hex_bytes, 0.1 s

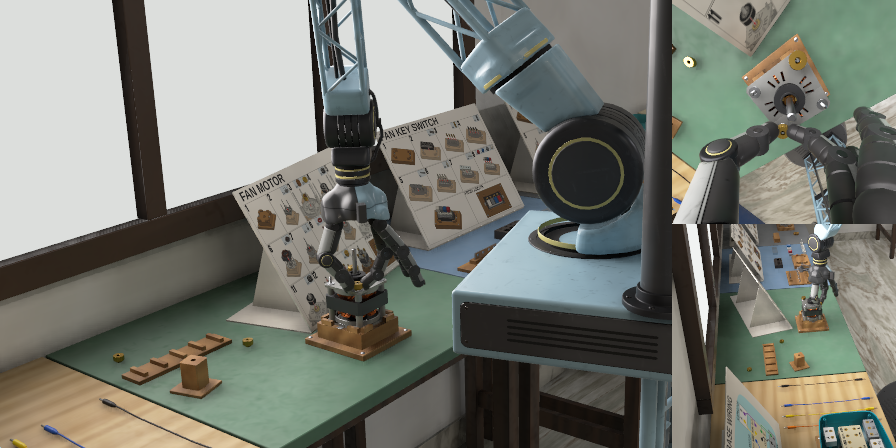R 6 590 1639, 0 100 0, 98 0 20, 8, tips 0 -18 175, 30 99 175, 0 13 176, -30 101 174. Base. Camera 1524, -2 29 96, 100 6 0

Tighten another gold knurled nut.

7FC8017F47FF80086BFFF800800800800800800800800800800800800800800800
